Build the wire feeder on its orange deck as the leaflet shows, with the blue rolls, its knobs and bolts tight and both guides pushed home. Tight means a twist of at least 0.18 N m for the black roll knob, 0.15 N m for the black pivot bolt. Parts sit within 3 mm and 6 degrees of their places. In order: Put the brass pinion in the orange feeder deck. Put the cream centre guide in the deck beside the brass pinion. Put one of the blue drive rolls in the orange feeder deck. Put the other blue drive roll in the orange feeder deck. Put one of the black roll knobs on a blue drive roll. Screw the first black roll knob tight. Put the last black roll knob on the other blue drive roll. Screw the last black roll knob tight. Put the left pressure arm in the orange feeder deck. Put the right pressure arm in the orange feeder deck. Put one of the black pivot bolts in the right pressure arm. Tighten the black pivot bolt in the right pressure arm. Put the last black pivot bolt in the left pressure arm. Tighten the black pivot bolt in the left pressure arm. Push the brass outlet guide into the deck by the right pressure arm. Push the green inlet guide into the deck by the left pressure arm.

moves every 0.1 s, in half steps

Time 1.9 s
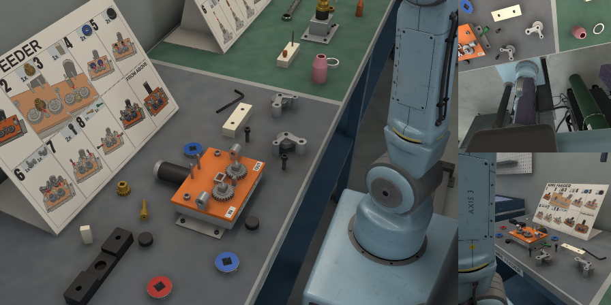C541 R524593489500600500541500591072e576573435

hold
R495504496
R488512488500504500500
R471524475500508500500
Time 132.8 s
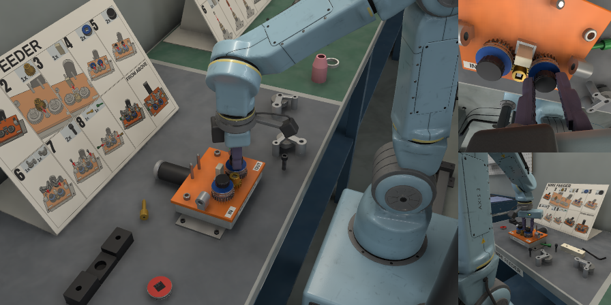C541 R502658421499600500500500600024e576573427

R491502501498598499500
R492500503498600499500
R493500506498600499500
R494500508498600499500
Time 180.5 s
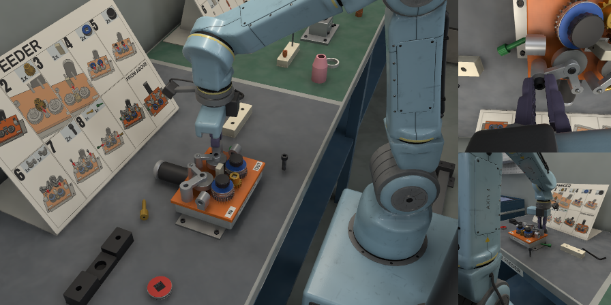C541 R493658439500600500482500402012e567574430

hold
hold
R500500500500500500500
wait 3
R500500500500500500514
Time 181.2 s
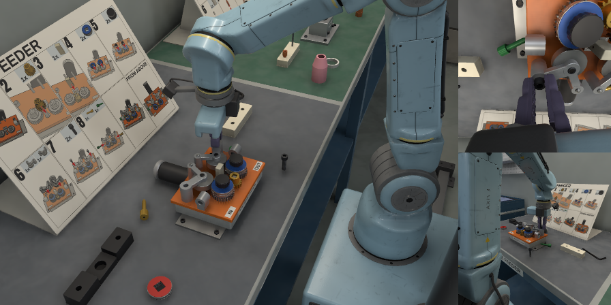C541 R493658439500600500482500402012e567574430

R500500500500500500506
hold
hold
R500500500500492500500
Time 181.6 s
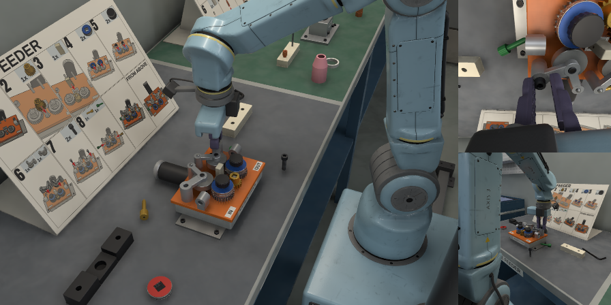C541 R493658439500600500481500402018e567574430

R498500504500466500500
R496502505500438500500
R495502502500416500500
R494502500500406500500
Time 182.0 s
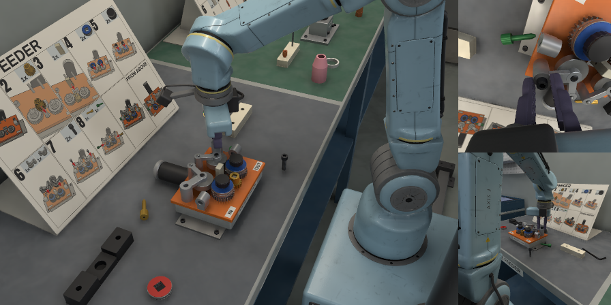C541 R492658440500600500523500403018e566574430

R494502498500402500500
R493502497500398500500
R495502496500398500500
R496502494500398500500
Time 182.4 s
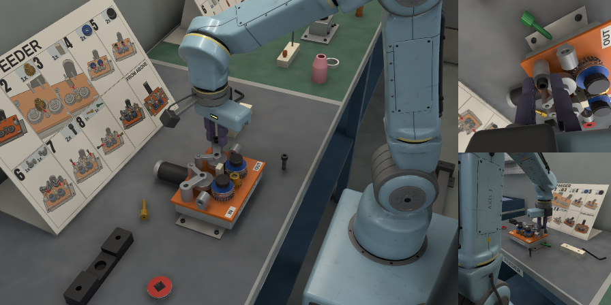C541 R491658439500600500583500445018e565574430

R499502493500400500500
R499502493500398500500
R500502494500398500500
R501502492500398500500
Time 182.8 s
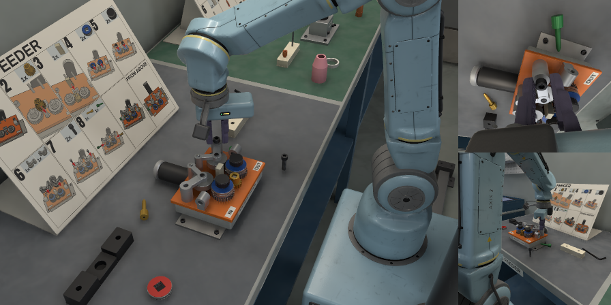C541 R491658438500600499598500518018e565574430

R503502493502400501500
R503502493502398501500
R505502493500398500500
R506502496500400500500
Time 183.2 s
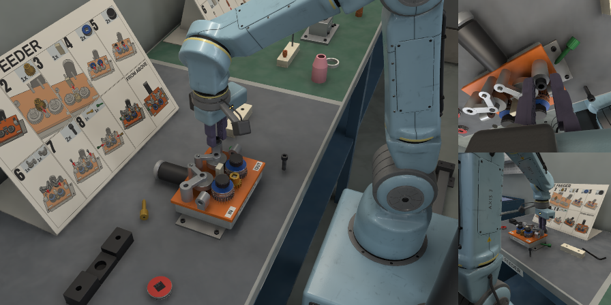C541 R491658437500600500559500580018e566574430

R508502497500398500500
R508502497500400500500
R507502499500400500500
R506502500500402500500
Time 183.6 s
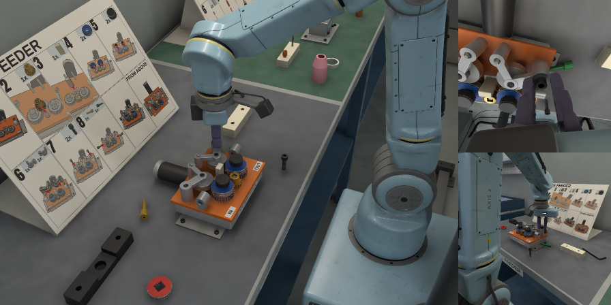C541 R493658436500600500488500599018e567574430

R506502502500402500500
R506502502500404500500
R505502504500402500500
R504502506500404500500
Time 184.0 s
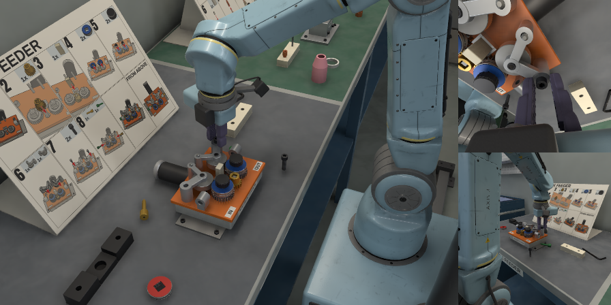C541 R494658437500600500425500566018e568573430

R504502506500402500500
R502502505500402500500
R500502506500404500500
R499502508498404499500
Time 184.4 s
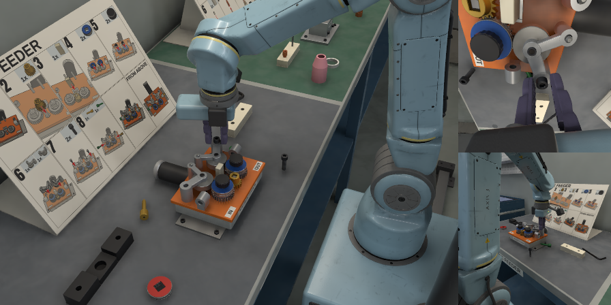C541 R495658438500600500400500499018e569573430

R499502508498404499500
R498502506500418500500
R496502500500442500500
R494502498500468500482
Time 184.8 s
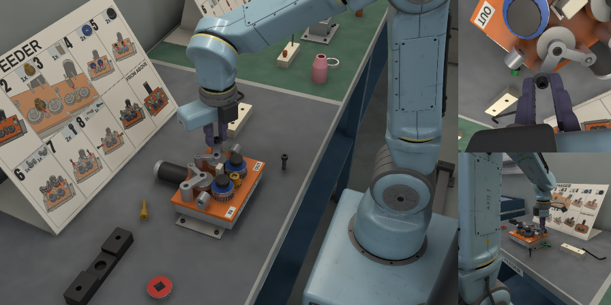C541 R494658439500600500417500443017e568574431

hold
hold
hold
hold
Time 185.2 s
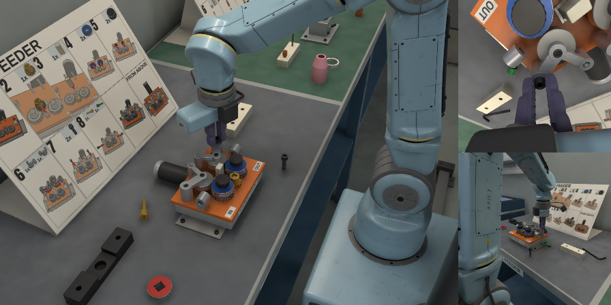C541 R494658439500600500421500439012e568574431

hold
R503502499500514500500
R503502499500540500500
R502502496500568500500
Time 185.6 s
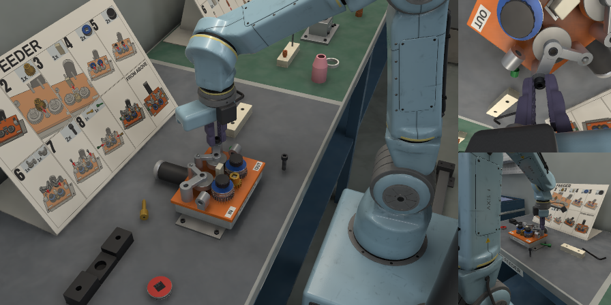C541 R494658439500600500411500455012e568574431

R502502494500586500500
R502502494500594500500
R500502496500596500500
R498502495498596499500
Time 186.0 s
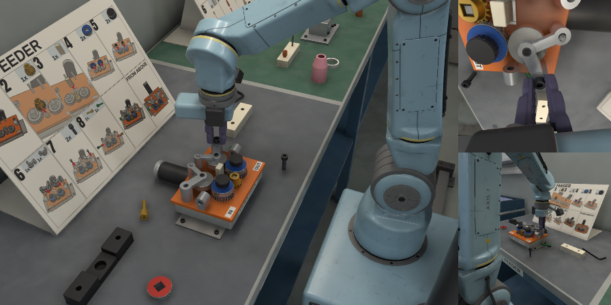C541 R494658438500600500403500523012e568573430

R498502495500596500500
R495502496500598500500
R495502496500596500500
R494502498500598500500
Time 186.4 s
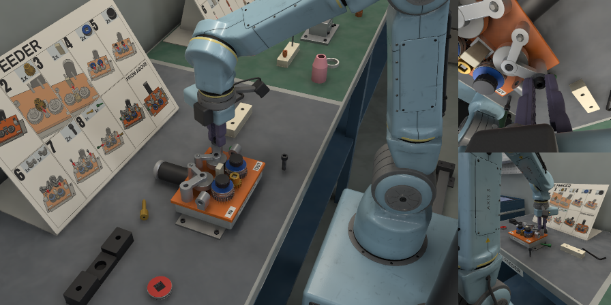C541 R494658437500600500442500581012e568574430

R494502498500600500500
R494502500500600500500
R493502501500598500500
R493502501500600500500
